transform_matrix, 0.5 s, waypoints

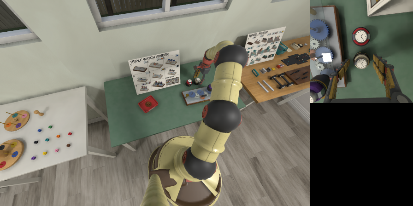R 688 -274 53, 0 0 -100, 99 14 0, 80. Base. Camera 45 182 887, 47 -4 -88, -9 -100 0
matrix: -0.143 0.990 -0.003 0.688 0.990 0.143 0.000 -0.274 0.000 -0.003 -1.000 0.053; gripper: 0.080
base: 0.000 0.000 0.000

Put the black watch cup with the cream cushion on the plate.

matrix: -0.143 0.990 0.000 0.688 0.990 0.143 -0.001 -0.275 -0.001 -0.001 -1.000 0.033
